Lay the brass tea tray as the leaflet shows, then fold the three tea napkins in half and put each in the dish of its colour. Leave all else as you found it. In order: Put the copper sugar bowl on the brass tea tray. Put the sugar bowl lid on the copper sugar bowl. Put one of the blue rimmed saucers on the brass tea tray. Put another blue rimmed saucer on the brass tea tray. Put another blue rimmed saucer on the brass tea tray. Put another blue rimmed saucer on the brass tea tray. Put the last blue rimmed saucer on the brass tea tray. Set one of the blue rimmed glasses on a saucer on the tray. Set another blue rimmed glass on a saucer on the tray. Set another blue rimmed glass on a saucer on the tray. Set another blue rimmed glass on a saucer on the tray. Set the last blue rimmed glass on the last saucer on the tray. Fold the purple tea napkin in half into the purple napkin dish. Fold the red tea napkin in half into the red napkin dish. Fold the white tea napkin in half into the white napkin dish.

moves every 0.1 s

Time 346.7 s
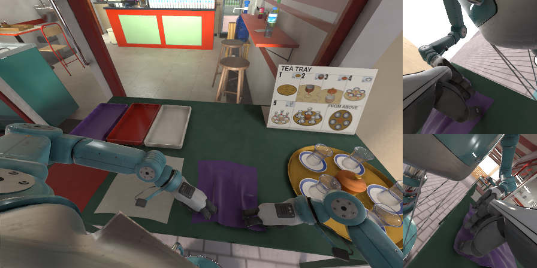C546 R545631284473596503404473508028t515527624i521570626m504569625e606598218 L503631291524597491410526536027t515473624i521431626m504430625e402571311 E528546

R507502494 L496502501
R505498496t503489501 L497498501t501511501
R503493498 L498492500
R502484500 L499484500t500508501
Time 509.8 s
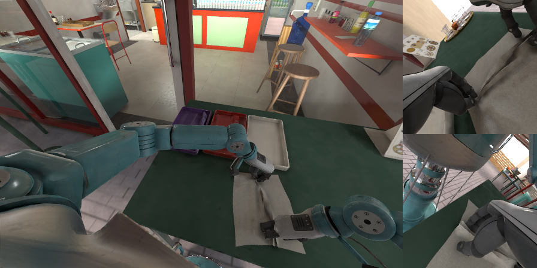C546 R560632276499600500401499511035t515522625i521572626m504571626e628557228 L555632323502600500401502511000t512453621i521443625m504442625e459581325 E528546

Ri500499499m500499499
Rt500502499i500497499
Rt500505499
hold
Rt500503500
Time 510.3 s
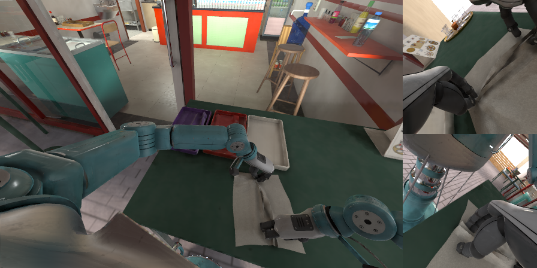C546 R559632276499600500401499511032t515523624i521570625m504569625e628557228 L555632323502600500401502511000t512453621i521443625m504442625e459581325 E528546

hold
hold
hold
R500502501
R500504501
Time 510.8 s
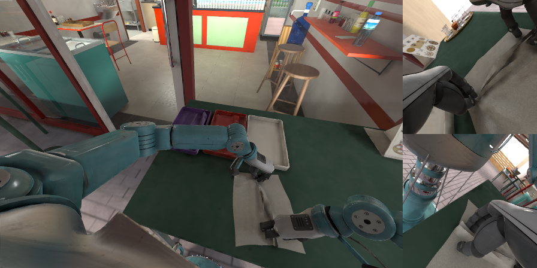C546 R559632277499600500401499511031t515524624i521570625m504569625e628557228 L555632323502600500401502511000t512453621i521443625m504442625e459581325 E528546

R500504500
Rt499498500i500502500m500503500
R501503500t499497500
R503503500t500496500i500503500m500503500
R504503500t500494500i500504500m500503500
